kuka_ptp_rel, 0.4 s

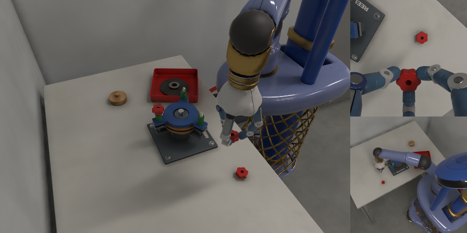R joints -65 31 -24 78 12 73 -57, 400 390 172, 1 1 -100, -13 99 1, 26, tips 0 -21 146, 18 10 145, -19 11 146. Torso joints 497. Camera 673 758 647, -25 -68 -69, -94 35 -1

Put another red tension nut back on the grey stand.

PTP_REL {A1 8.74, A2 -10.66, A3 3.31, A4 15.32, A5 -4.62, A6 -5.53, A7 -44.48}
GRIP(11.2)
SET_middle({middle_x -0.5, middle_y -1.6, middle_z -1.1})
SET_torso({t1 0.9})
